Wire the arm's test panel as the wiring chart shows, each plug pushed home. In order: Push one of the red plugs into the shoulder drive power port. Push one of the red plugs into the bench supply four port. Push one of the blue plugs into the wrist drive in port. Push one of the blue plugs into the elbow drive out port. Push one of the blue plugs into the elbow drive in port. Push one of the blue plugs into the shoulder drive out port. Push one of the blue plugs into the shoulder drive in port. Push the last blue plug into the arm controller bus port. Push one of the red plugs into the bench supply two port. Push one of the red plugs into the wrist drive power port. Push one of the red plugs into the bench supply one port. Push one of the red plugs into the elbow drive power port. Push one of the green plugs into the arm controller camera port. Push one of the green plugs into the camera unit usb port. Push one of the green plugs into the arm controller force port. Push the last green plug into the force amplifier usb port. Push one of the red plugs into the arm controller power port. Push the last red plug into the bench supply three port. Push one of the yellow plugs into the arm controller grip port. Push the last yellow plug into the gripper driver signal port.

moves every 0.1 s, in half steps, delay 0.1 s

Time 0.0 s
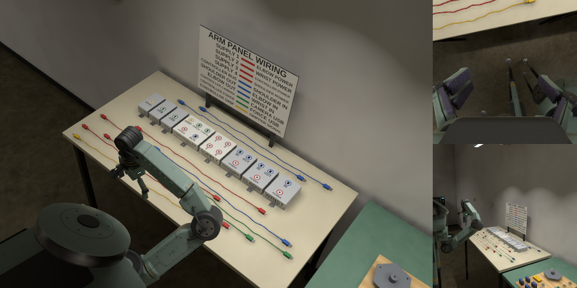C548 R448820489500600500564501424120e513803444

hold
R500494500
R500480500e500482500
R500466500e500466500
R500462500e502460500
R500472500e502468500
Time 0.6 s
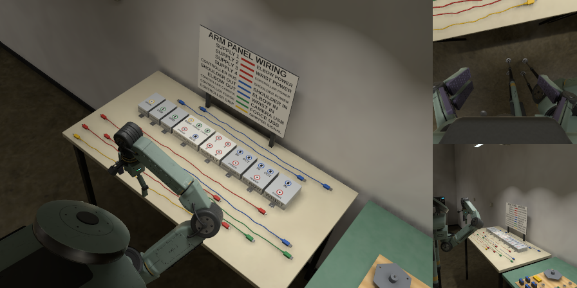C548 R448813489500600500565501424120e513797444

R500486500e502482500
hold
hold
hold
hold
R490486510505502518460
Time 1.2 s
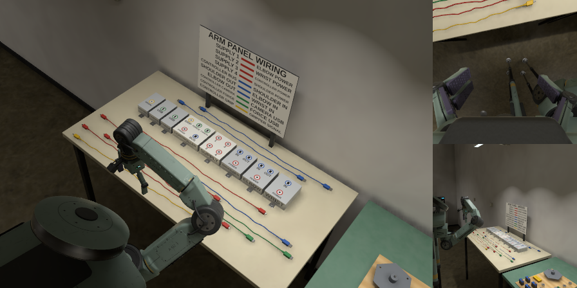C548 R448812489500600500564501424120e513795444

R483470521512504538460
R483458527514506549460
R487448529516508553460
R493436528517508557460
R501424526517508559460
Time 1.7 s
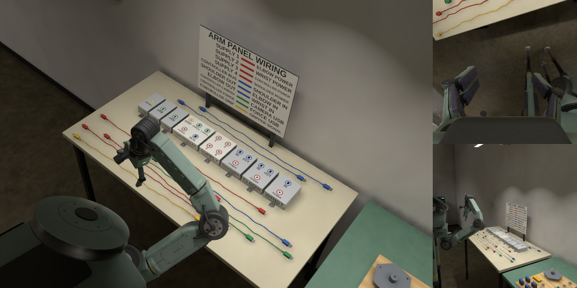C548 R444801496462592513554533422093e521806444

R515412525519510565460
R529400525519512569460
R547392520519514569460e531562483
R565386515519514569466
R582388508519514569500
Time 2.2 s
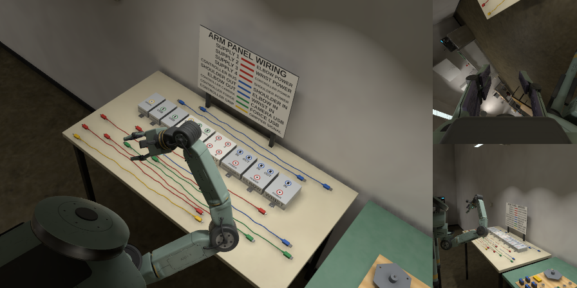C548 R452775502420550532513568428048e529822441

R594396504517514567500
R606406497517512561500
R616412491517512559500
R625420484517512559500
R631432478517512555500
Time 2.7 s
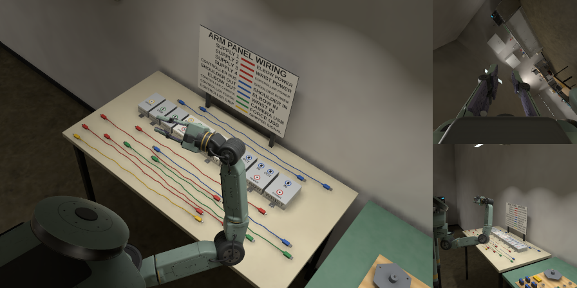C548 R480748501412492546463571441027e533838438

R635444474514512553500
R635454472514512549500
R635464468514510547500
R634474464514510547500
R630484462512510544500
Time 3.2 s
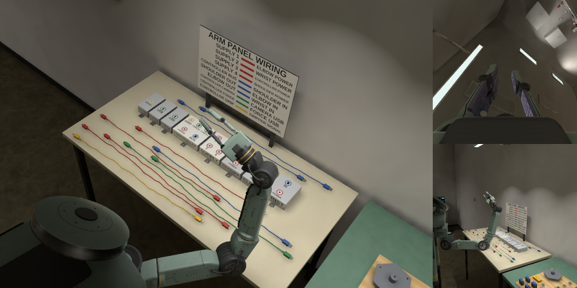C548 R518735493432447550427552455027e535852435

R628492460512510542500
R624500458512508540500
R620508459512508538500
R616512457512508536500
R606516459509508532500
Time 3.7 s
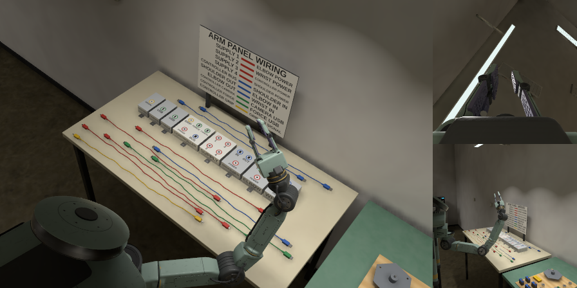C548 R552735482460422548409525466027e535861431

R600520459509506530500
R592524460509506528500
R584526462507506526500
R571522467507506522500
R541514480505504514500
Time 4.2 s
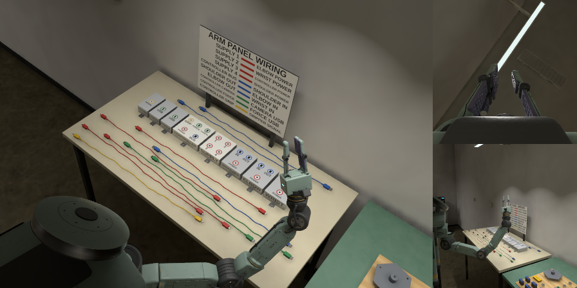C548 R577741471485411543404504473027e534868429

hold
hold
hold
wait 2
R500498500
R500494502502500500500
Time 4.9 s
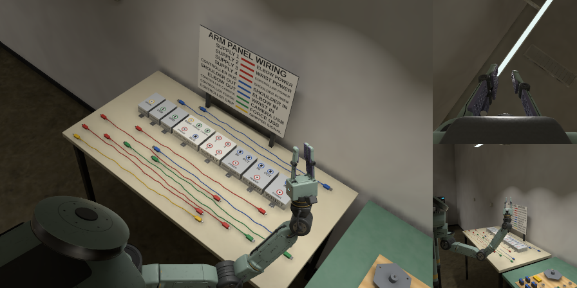C548 R580742469489410542403500474027e534869429

R496488504504500502500
R492480508506502504500
R490470510508502504500
R487462513510504506500
R487454513514504507500
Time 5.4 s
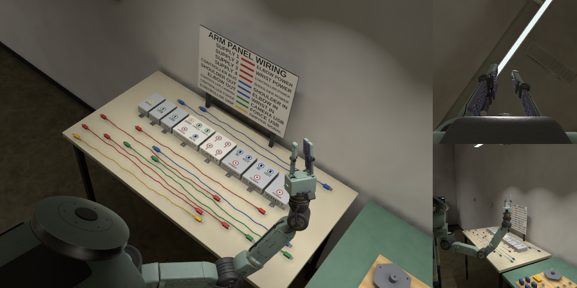C548 R579736471491407537403499475027e534866434

R484450511516504509500
R482446509521504513500e487482565
R482446507523506515500e481482575
R482444505523504519500e478476579
R488448497525504523500
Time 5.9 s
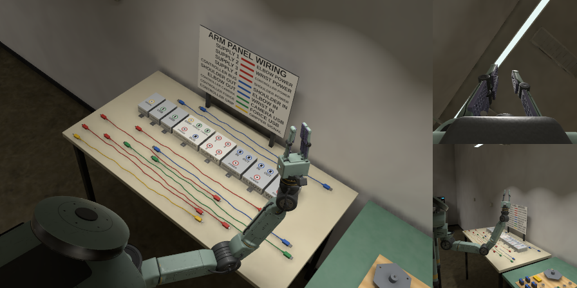C548 R574722474503402520403493479027e530861451

R490450492527502527500
R496462490528500533500
R503472488528500537500
R511488487526498541500
R518504491524494547500
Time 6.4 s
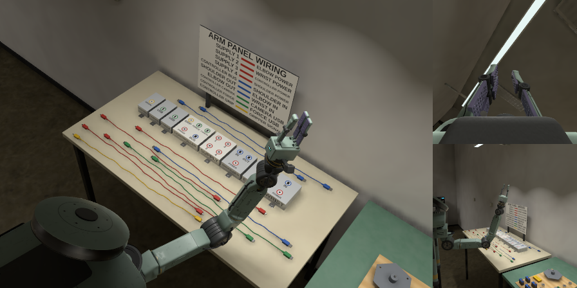C548 R573712471531405497407471475027e518852474

R528524497524490553500
R532546507521488557500
R537568520517484561500e407464576
R538586534515480563500e399462571
R531606555511474566500e389460565
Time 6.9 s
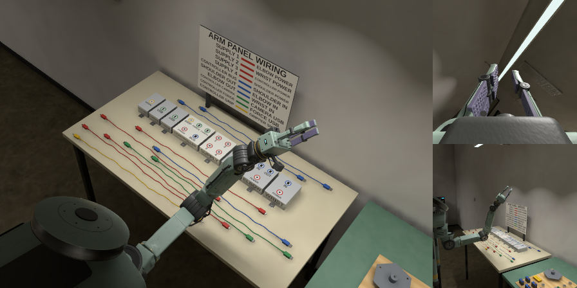C548 R582723473574434488436436458027e495844494

R521626573505470568500e388462555
R508642594501466568500e386458545
R489648605497464566500e385460535
R465656618493458566500e387462525
R442658623489456567500e393462515
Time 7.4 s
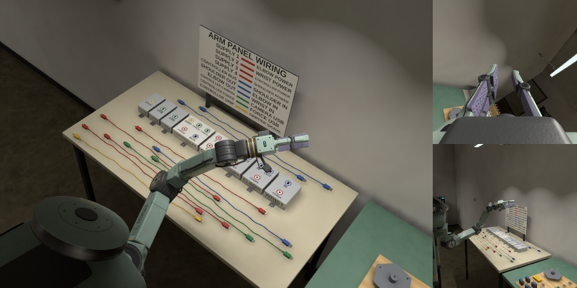C548 R583760497598489515499415447027e465835506

R420660626487454565500e392462507
R397656623487452563500e396462499
R377662616485448563500e406464492
R374674598485448569500e425464487
R397674567489458571500e457462486
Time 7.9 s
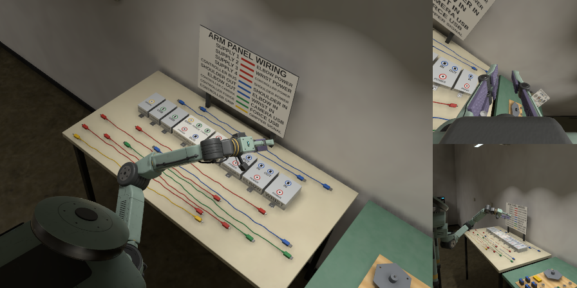C548 R557805530571546553566430473027e438827505

R435650533495472564500e496470490
R458626512497482556500e518472493
R470604501498488548500e528480497
R470586501500490544500e526484497
R470570501502492538500e522486497
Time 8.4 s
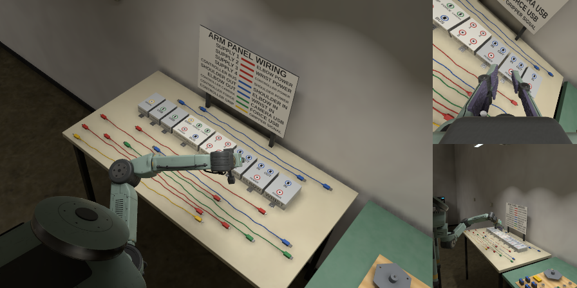C548 R541841537525574562596473493027e439821504

R468558501501492532500e518488497
R472542501501494524500e512490497
R478532501499494520500e510494498
R484522501499496514500e510498500
R492512500500498508500e504498500
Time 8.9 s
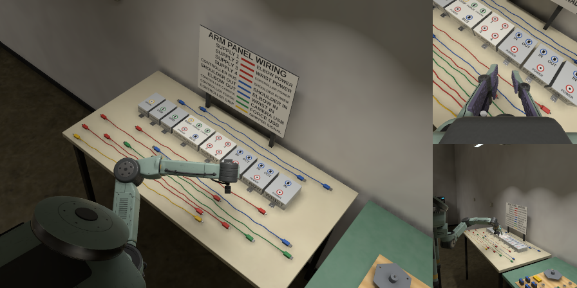C548 R533854537503577564600498499027e442819503

hold
hold
hold
R500500500
R500486500
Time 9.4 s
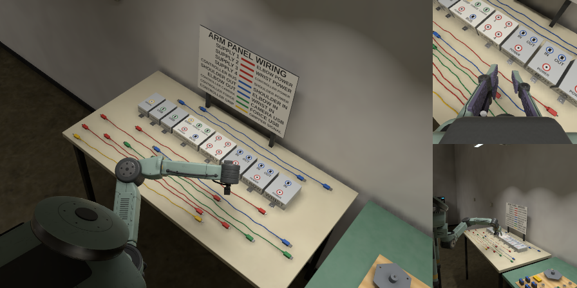C548 R532855537501576564600500499027e442819503

R500460500
R500440500
R500432500e505466486
R500448500
R500476500
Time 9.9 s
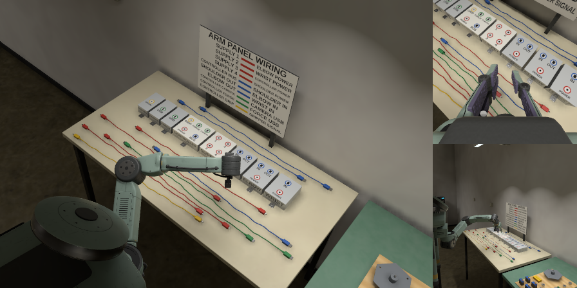C548 R532841537501577564600500499027e444813501

hold
hold
hold
hold
B503499505
B508496514
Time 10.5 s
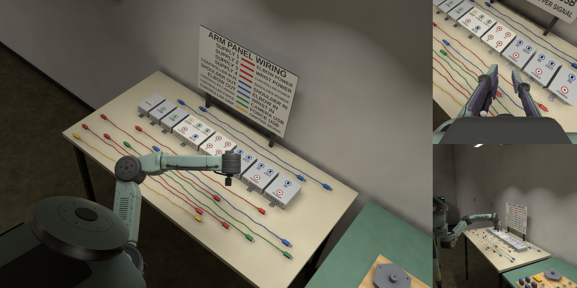C548 R532840538500576564600500499027e444813501

B513493524
B518490533
B523488542
B528487549
B532485557
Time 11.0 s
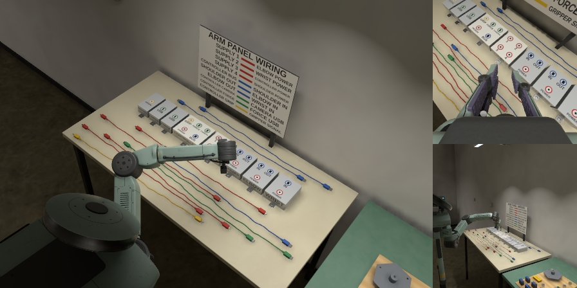C548 R521840557492576564599500513027e439813509

B536483564
B539482570
B541482573
B543481576
B544480578
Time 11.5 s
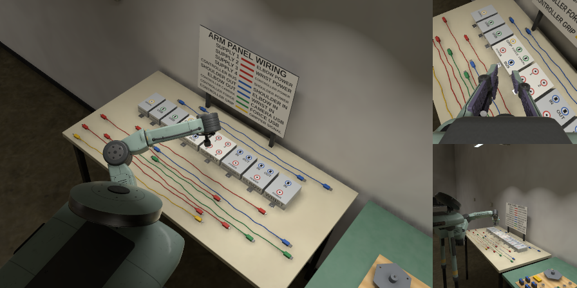C548 R493840590475577559592500539027e426813521

B543480577
B544480578
B542481574
B541482572
B537483566
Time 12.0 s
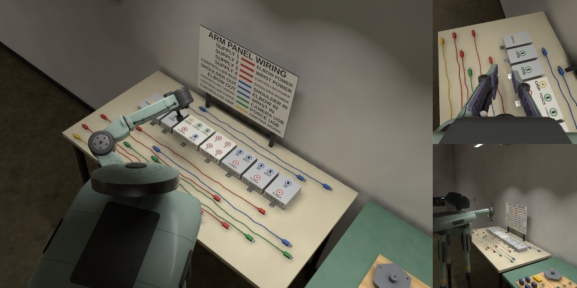C548 R455840616459577550578500563027e410813531

B533485560
B530486554
B526488546
B520490537
B515492529
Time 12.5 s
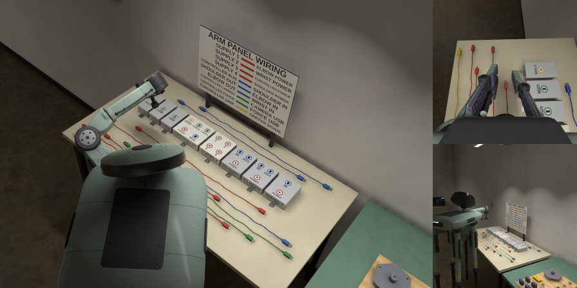C548 R425841627451577541564500577027e397813535

B510494519
B505497509
hold
hold
hold
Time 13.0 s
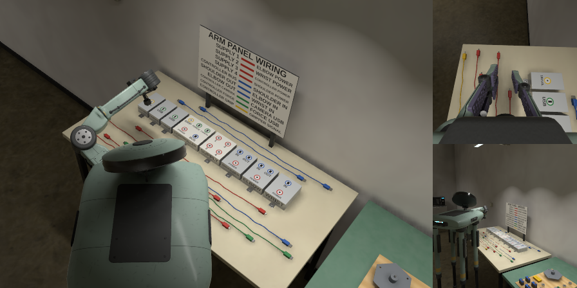C548 R419840628449577539561500579027e395813535

hold
hold
R510522498
R522546495
R532566493
R534574490500502500500e497524512
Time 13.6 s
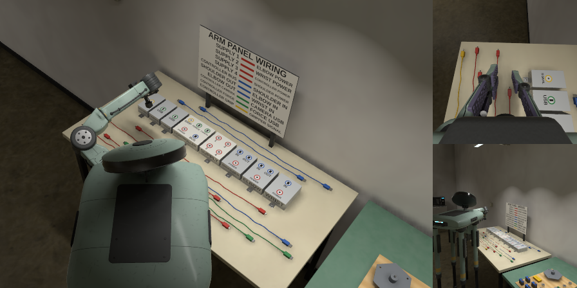C548 R423847627449576539561500579027e394816537

R534578490e497526512
R532576493e499528516
R528572493e499530516
R520562495e499526512
R514550497
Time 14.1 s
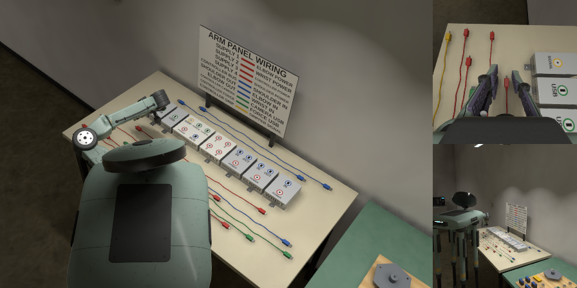C548 R431867625449576540562500579027e394824541

R508538498
R504522498
hold
R500500500500502500500
hold
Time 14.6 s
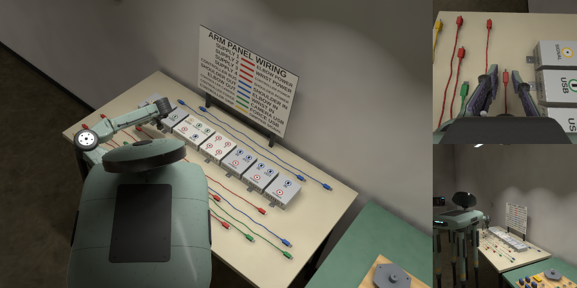C548 R432874625449576540562500578027e394826542

hold
R504520500
R508540500500498500500
R506550500e502518510
R502544500
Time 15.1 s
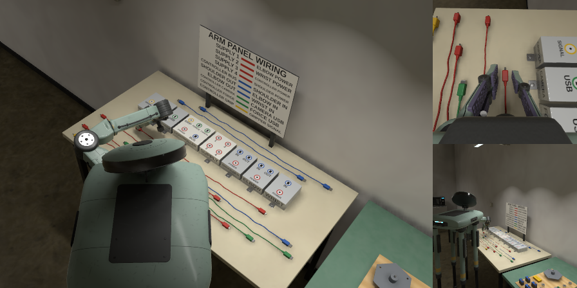C548 R433880625449576540562500579027e394830543

R500532498
R500522498
R500514500
hold
hold
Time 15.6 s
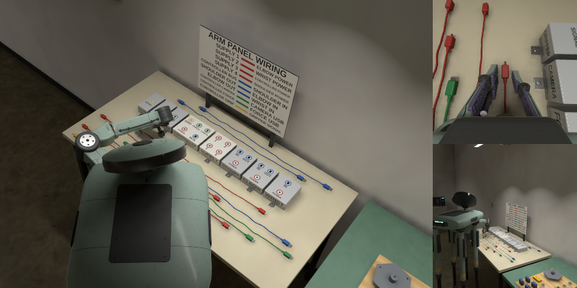C548 R433886624449576540562500579027e394832544

R498502502
R496498504
R496500504
R500502500
R500502500
hold
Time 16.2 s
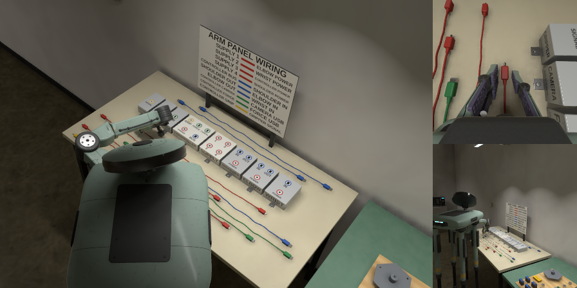C548 R433886625449576540562500579027e394832544

R500502500500500500473
hold
hold
hold
hold
hold
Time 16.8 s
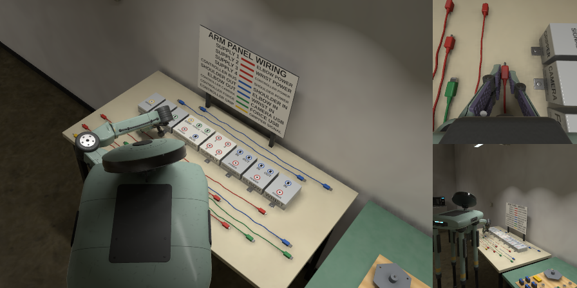C548 R433886625449576540562500579015e394832544

hold
hold
R498474494
R497442484500500498500e493468480
R501418470498500492500e493456472
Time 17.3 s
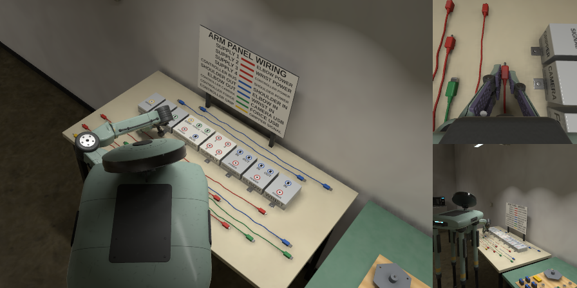C548 R433882624449576540562500578015e393829542

R510406459493500484500
R526404449489500470500
R539406440484500459500e484480467
R553416434480504447500e486472461
R565426431477506441500e485490469
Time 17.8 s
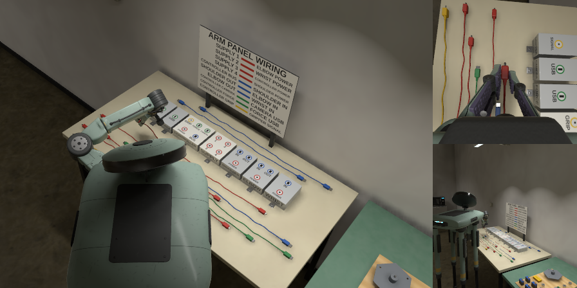C548 R439857611471590533561491578015e389821532

R573440435475510437500e484530493
R579454438473512437500e489560517
R583464440471514437500e495568526
R590472444471518439500e501564528
R596478446467520443500
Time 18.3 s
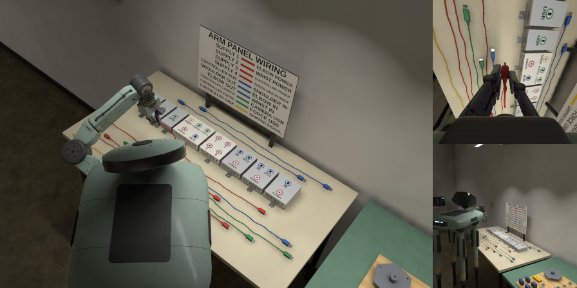C548 R460844593528595511559474576015e387834535

R604482447464520448500
R608488453460518454500
R610494455458516462500e539552556
R616500459459514470500e547540556
R618504461461512480500e551532556
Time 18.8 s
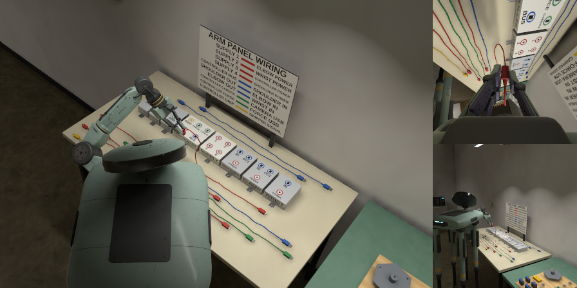C548 R488840580563573473561475576015e395847548

R623510464468508491500e561514559
R621514466476502503500e560492553
R623526470480500509500e571488555
R619532479486500511500e574480551
R609544485490500510500
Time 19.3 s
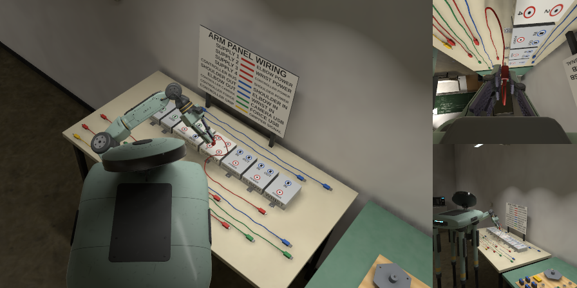C548 R521844571562563453564494576015e414845564

R590550494494498506500
R568554501498498502500
R550556508
R533552511
R518542509
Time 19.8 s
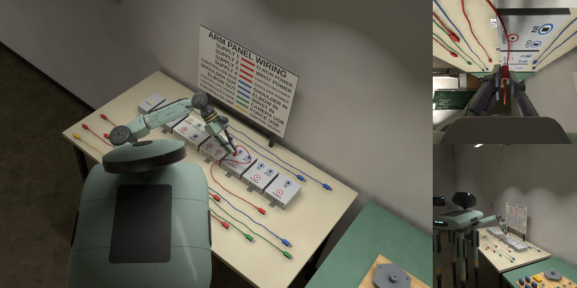C548 R541858570559564451564499577015e425850570

R506524504
R502510502500500502500
R500500500
hold
hold
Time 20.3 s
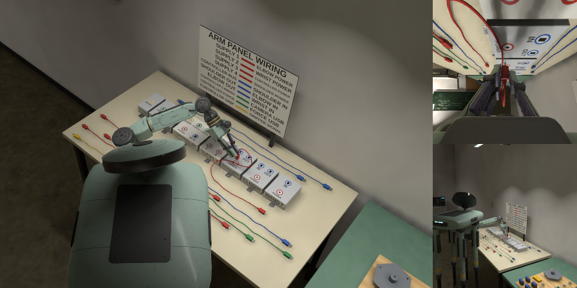C548 R542862571559565451564500577015e426851570

R500500500
R498510504e496498498
R497526514
R497534516
R498532508
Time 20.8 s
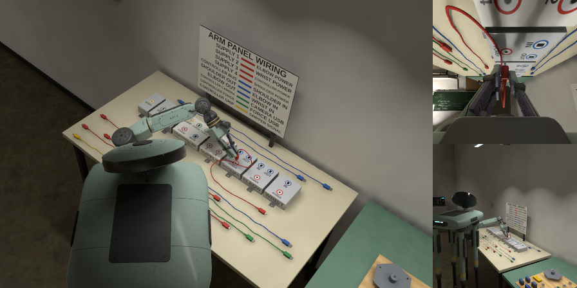C548 R542867573559564451564500577015e426853570

R498522502
R500516500
R500516500
R500516500
R500518500
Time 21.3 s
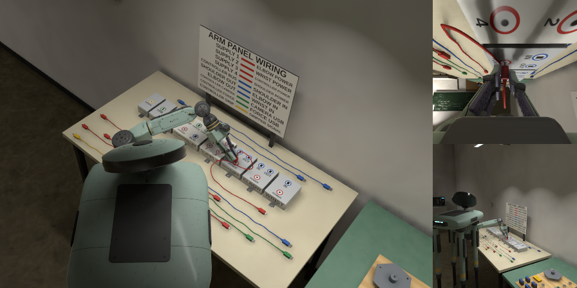C548 R541871574559564451564500577015e425856570

R500522500
R500526500
R500530500
R500526500
hold
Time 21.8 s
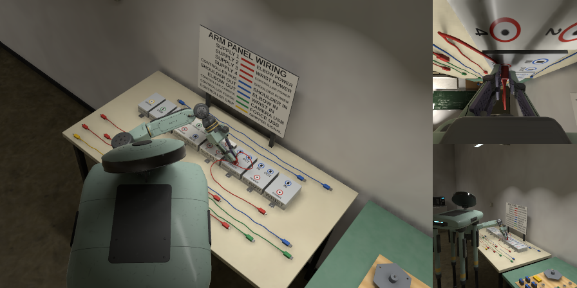C548 R541873574560563451564499577015e424858569

hold
R502512498
R502500498
R502496498
hold
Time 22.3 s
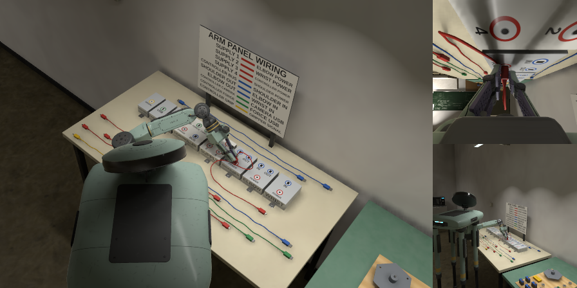C548 R541873574559565451564500577015e425857570

hold
R500502500
R500506500498500498513
Re496500498
hold
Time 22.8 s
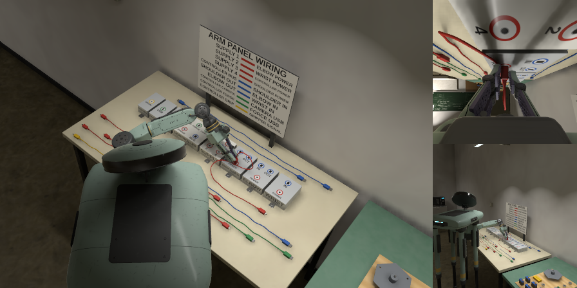C548 R541873574559564451564500577022e425857570

R500506498
R498500500
R490474506
R483442515504500500500
R479414515512500497500
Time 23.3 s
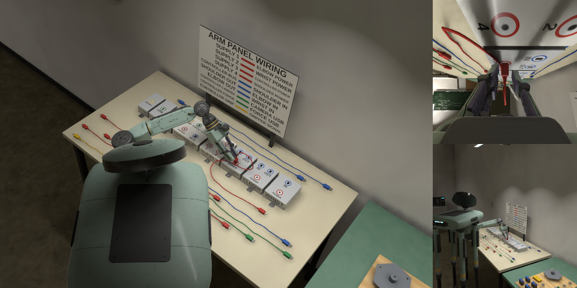C548 R539867575559565452564499577028e424853570

R484402507522500495500e486440493
R501392484538498490500e481422487
R524396457551496488500e483418483
R545418428557496485500e489418480
R558446411557500485500e499418480
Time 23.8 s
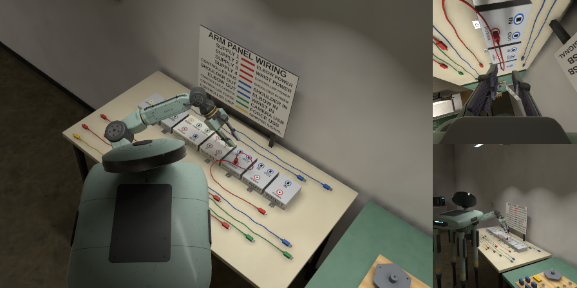C548 R543840568566572480561465571028e421833566

R556474417559516485500e514438489
R545492434560534489500e522466501
R536498444558544493500
R530502455554544496500
R528506457550546498500
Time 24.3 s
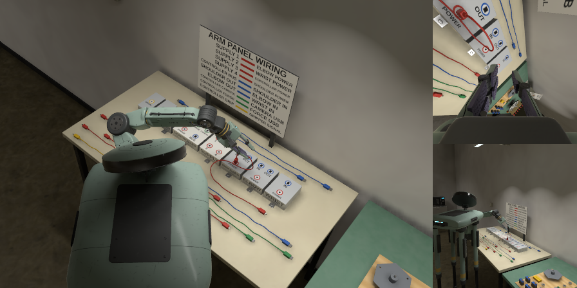C548 R554837550570571499570432522028e427822566

R524508461546546502500
R522508465542546502500e537494510
R522508465540548502500
R520510465538548504500
R519512467536546504500
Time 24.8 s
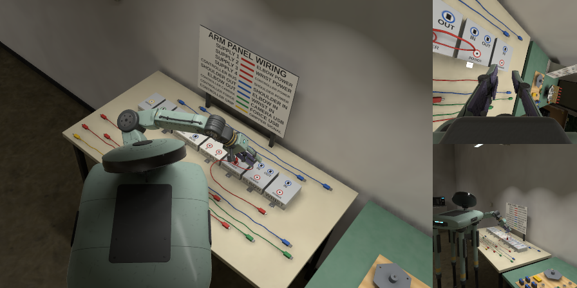C548 R561839540568573498567436462028e438822570

R519512469532546503500
R517514469530548503500
R517516471530550503500e535512512
R517518471528550501500
R515518473526548499500
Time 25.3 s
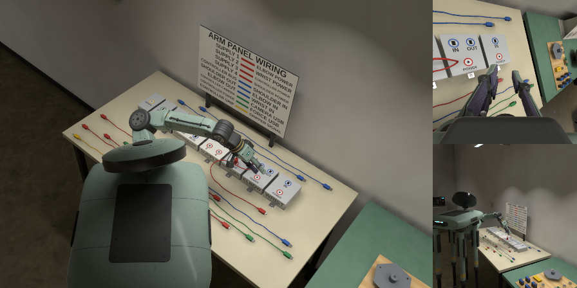C548 R566843531563577489541455421028e448825573

R513520473526548499500
R513522473524548497500
R513524473522550495500
R511528473522552495500e530532509
R509530476522550493500e524532507
